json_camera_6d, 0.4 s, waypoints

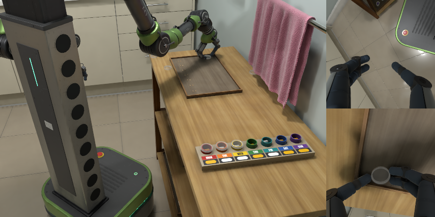R 235 -271 1680, 1 84 54, -86 28 -43, 35, tips 0 -27 129, 12 25 131, -12 25 131. L -438 -138 1661, 18 61 77, -42 76 -50, 49, tips 0 34 146, 12 -33 147, -12 -33 147. Base. Camera 1482, -3 -83 -55
{"right": {"position": [0.235, -0.271, 1.680], "rotation": [0.514, 0.462, -0.722, -0.858, 0.285, -0.428], "gripper": 0.035, "thumb": [0.000, -0.027, 0.129], "index": [0.012, 0.025, 0.131], "middle": [-0.012, 0.025, 0.131]}, "left": {"position": [-0.438, -0.138, 1.661], "rotation": [0.891, 0.233, -0.390, -0.418, 0.758, -0.500], "gripper": 0.049, "thumb": [0.000, 0.034, 0.146], "index": [0.012, -0.033, 0.147], "middle": [-0.012, -0.033, 0.147]}, "base": [0.000, 0.000, 0.000]}

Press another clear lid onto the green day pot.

{"right": {"position": [0.234, -0.286, 1.665], "rotation": [0.514, 0.462, -0.723, -0.858, 0.280, -0.431], "gripper": 0.033, "thumb": [0.000, -0.027, 0.130], "index": [0.012, 0.024, 0.131], "middle": [-0.012, 0.024, 0.131]}, "left": {"position": [-0.438, -0.138, 1.661], "rotation": [0.891, 0.233, -0.391, -0.417, 0.759, -0.500], "gripper": 0.049, "thumb": [0.000, 0.034, 0.146], "index": [0.012, -0.033, 0.147], "middle": [-0.012, -0.033, 0.147]}, "base": [0.000, 0.000, 0.000]}
